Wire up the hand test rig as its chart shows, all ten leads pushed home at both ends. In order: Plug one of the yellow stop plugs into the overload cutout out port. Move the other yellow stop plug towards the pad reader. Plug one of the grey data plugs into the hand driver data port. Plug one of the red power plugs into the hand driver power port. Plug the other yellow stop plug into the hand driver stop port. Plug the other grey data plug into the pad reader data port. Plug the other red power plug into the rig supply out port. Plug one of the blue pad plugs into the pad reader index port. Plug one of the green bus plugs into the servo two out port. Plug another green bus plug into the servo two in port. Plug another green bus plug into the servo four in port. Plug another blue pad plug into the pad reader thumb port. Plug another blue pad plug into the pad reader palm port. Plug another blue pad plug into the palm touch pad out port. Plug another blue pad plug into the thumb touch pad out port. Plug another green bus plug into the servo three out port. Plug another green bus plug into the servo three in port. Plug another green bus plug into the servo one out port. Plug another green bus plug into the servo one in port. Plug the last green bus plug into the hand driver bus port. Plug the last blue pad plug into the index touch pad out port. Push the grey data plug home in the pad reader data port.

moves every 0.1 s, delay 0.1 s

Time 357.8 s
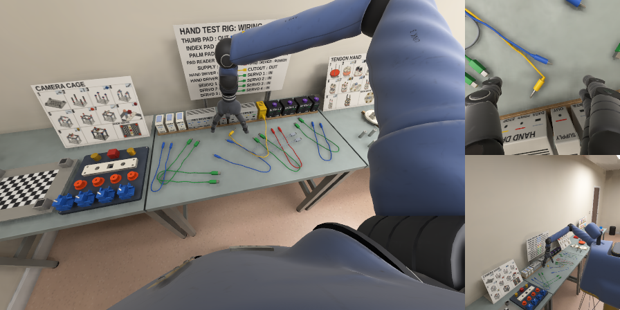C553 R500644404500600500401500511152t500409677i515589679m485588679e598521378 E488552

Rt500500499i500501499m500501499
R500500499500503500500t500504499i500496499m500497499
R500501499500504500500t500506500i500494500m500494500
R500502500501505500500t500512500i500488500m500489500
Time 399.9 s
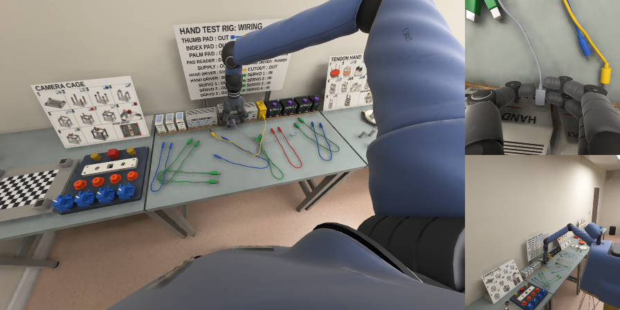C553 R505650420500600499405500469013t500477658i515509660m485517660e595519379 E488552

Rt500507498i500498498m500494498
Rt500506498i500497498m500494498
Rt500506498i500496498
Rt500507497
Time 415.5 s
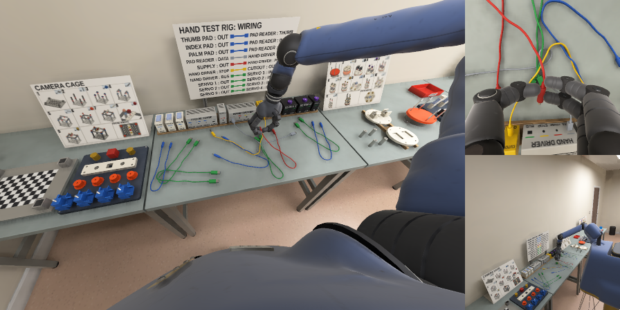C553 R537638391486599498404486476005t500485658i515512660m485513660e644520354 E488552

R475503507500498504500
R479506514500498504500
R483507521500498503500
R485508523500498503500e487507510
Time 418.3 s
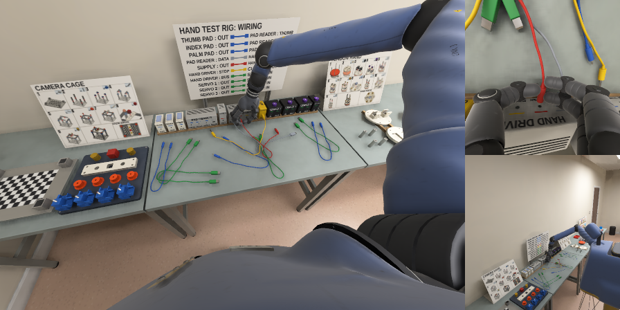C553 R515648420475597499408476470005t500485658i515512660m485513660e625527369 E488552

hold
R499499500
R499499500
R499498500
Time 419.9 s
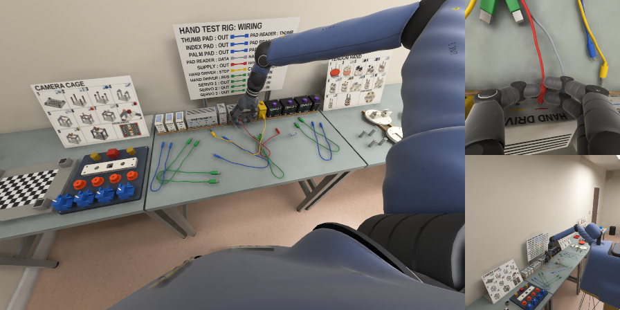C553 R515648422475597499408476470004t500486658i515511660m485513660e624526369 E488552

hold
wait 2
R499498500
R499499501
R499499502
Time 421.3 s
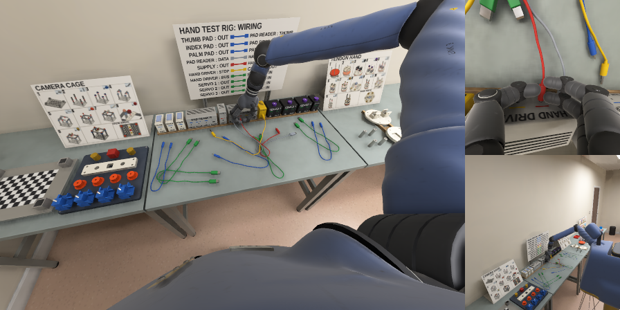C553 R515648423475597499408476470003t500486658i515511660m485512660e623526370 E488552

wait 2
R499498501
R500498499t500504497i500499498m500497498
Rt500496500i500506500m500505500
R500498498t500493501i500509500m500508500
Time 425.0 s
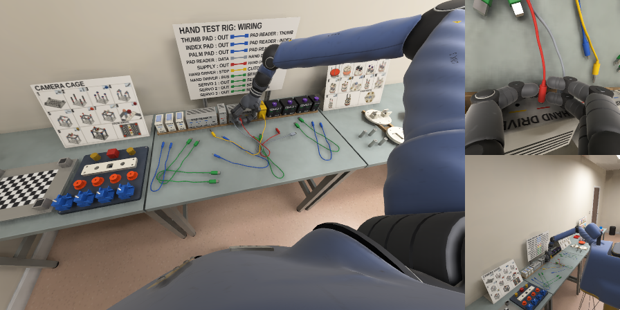C553 R515649423464593493412463469014t500481659i515517660m485518660e629532367 E488552

hold
R499498498
R500499496
R500499496
R500499496
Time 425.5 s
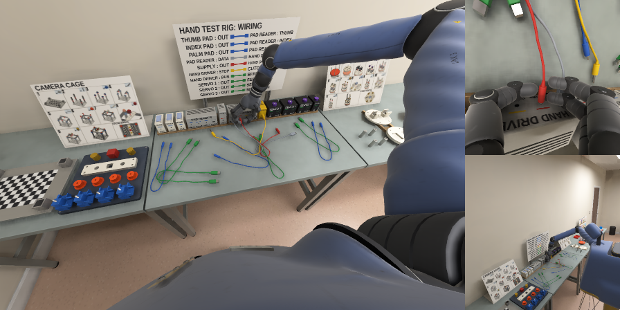C553 R515649422464593493412463469016t500480658i515518660m485519660e630532367 E488552

hold
hold
Rt500505500i500496500m500496500
Ri500495500m500495500
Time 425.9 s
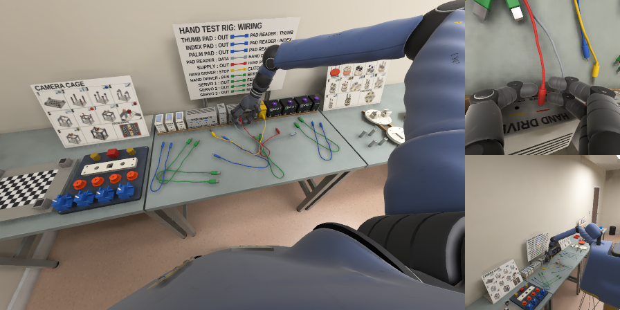C553 R515649422464593493412463469015t500480659i515518660m485518660e630532367 E488552

Rt500505500i500495500m500495500
Rt500499500i500495500m500499500
Ri500495500
Rt500502498i500498498m500497498
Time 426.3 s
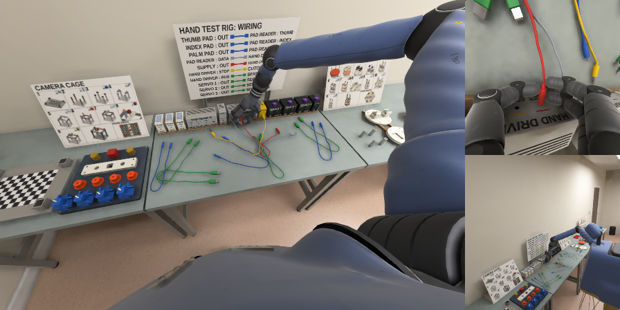C553 R515649422464593493412463469008t500483659i515513661m485515661e630532367 E488552

Rt500508495i500495496m500492496
Rt500511494i500493495m500491495
hold
Rt500509496m500492496
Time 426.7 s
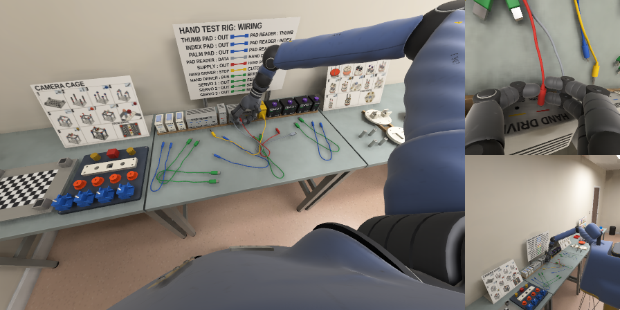C553 R515649422464593493412463469005t500485658i515512659m485514660e630532367 E488552

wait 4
R499498500
R499498501
R499498502t500509495i500492496m500491496
Rt500511494i500491496m500490495
R498498503t500512493i500490495m500489494
R498498504m500488494
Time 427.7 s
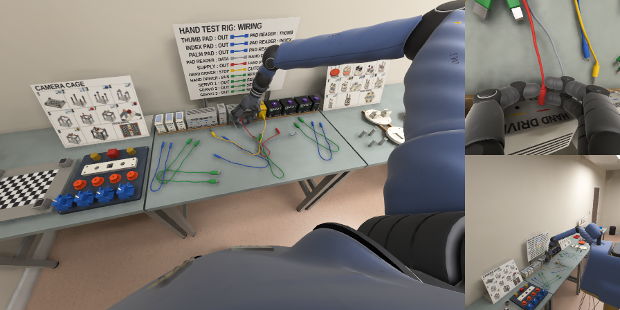C553 R515649422464593493412463469005t500485658i515512659m485514660e630532367 E488552

R498498505t500512493
hold
R499498504
R499498504
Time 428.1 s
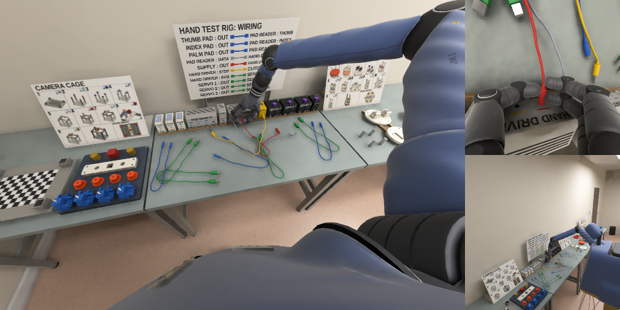C553 R515650423464593493413463469005t500486658i515512660m485514660e629532367 E488552

hold
R499498504
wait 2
R499498502t500511494m500489495
R499498500t500505497i500496497m500494497
R499498499t500495501i500506500m500504500
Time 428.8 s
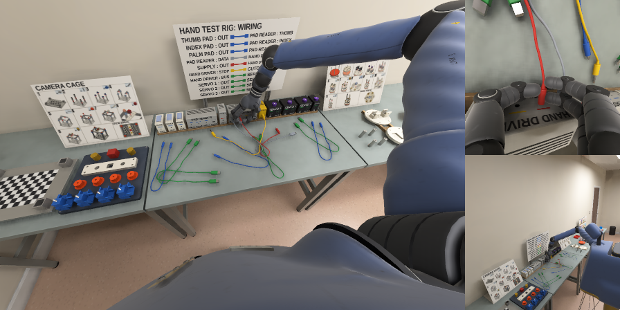C553 R515650423464593493413463468005t500486658i515512660m485514660e629532368 E488552

Rt500492501i500509500m500507500e498498501
Rt500491501i500510501m500508500
R499497499i500506501
R501494498t500498500i500502500m500502500
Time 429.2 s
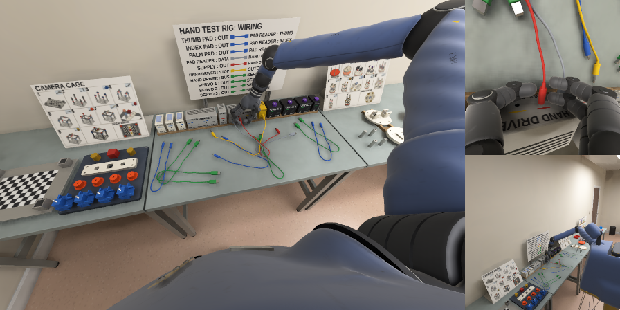C553 R515650423464593493412463469021t500477659i515521660m485521660e629532367 E488552

R502489497
R503483495500499499500t500501500
R501480492501498498500m500499500
R489480487502495496500
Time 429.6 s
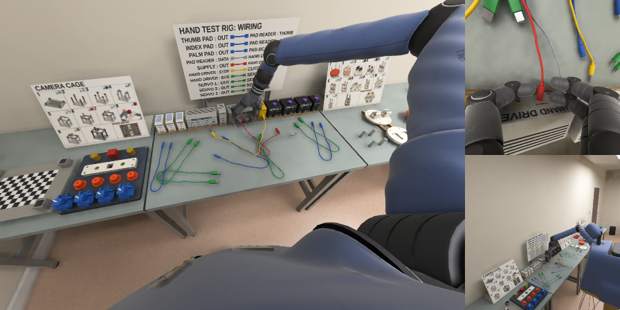C553 R516645422464593493412464468023t500477659i515522660m485522660e630530366 E488552

R478484483502493493500e474481510
R482491488502495494500
hold
hold
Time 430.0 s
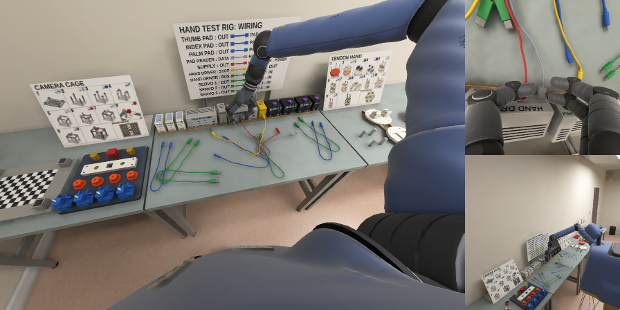C553 R510639417472596494413472460022t500477659i515522660m485521660e624522368 E488552

hold
R485494490501496496500
R469490481503492492500
R462492478504491491500e453480516
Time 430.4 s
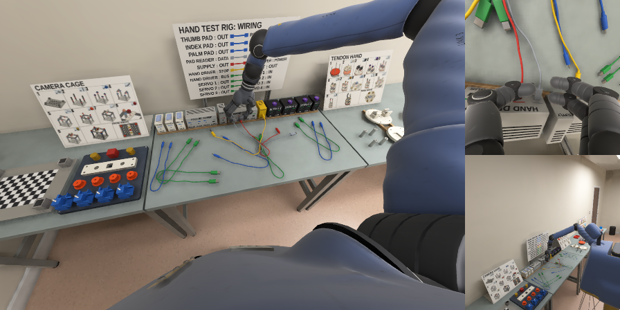C553 R506638414475597493414475456022t500477659i515522660m485521660e620521369 E488552

R465497479504491491500
R468503483503491491500
R468509485503492492500
R466514488503493492500
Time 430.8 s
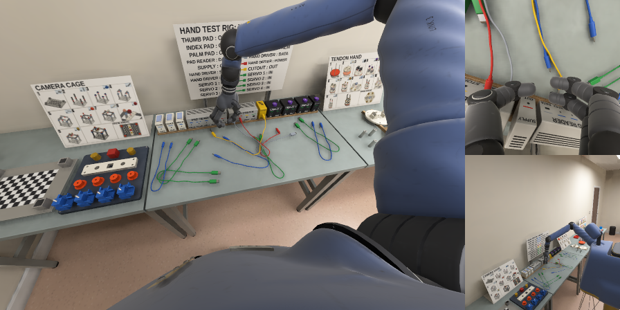C553 R492639407489599496418489444022t500477659i515522660m485521660e600513376 E488552

R467517489503493493500e446501512
R474519490502494494500
R484518492502496496500
R492514496
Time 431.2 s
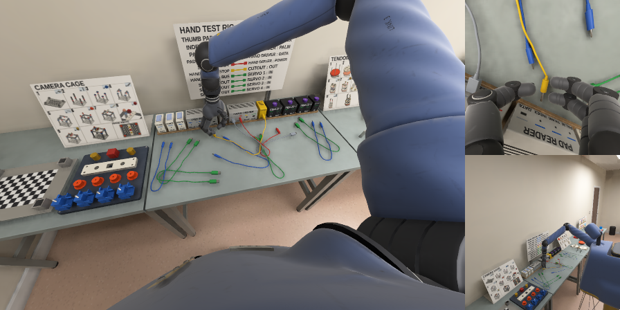C553 R480647402499600499423499436022t500477659i515522660m485521660e579513381 E488552

R498509498
R500504499
hold
hold
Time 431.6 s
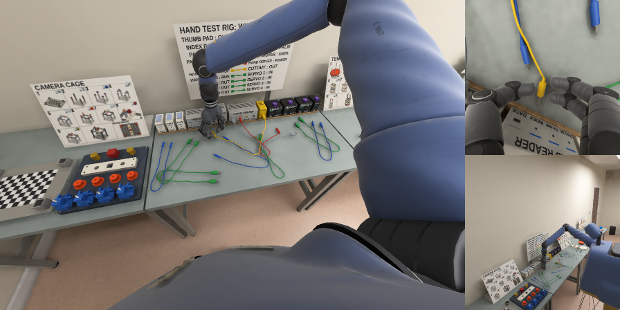C553 R479651402500600500423500436022t500477659i515522660m485521660e575516382 E488552

hold
R499501499500499500500
R499503499
R499503499
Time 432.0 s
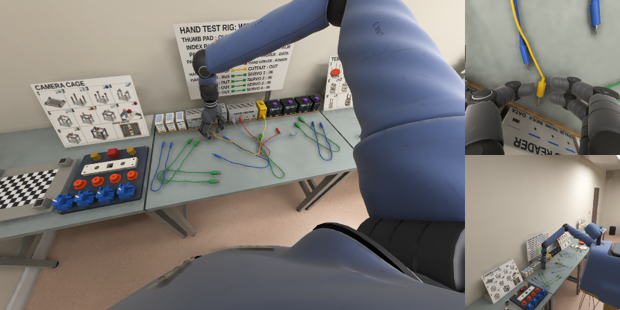C553 R479652402500600500424500435022t500477659i515522660m485521660e575517382 E488552

R499503499501499500500
R499504499
R499504499
R499503499
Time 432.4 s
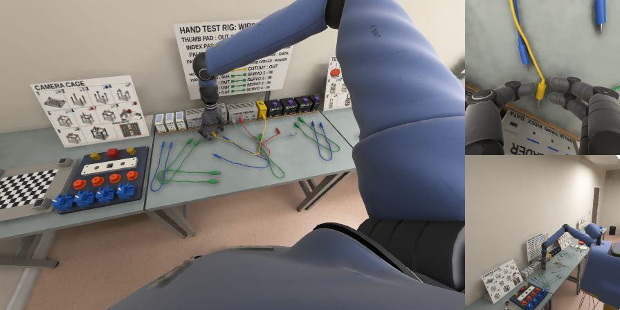C553 R479654402500600500425500434022t500477659i515522660m485521660e574518382 E488552

R499503499
R499503499
R499502499
R499501498
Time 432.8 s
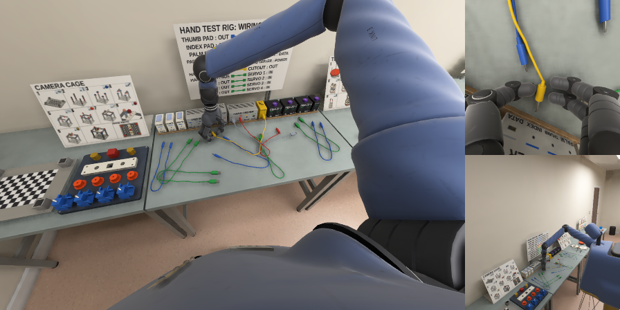C553 R479655402500600501425500434022t500477659i515522660m485521660e574519383 E488552

R500501498
R500501499
R500501499
R500502499
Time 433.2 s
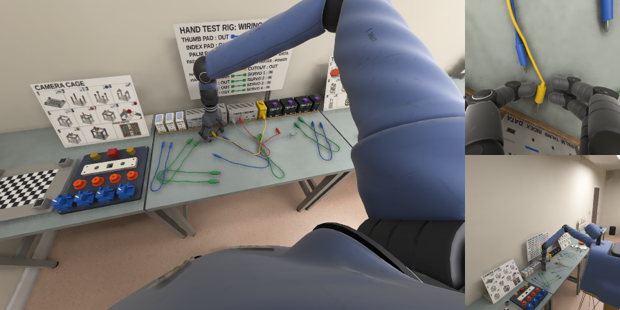C553 R479656402500600501425500434022t500477659i515522660m485521660e574520383 E488552

R500502499
R499498499i500500501
hold
hold
R500499498
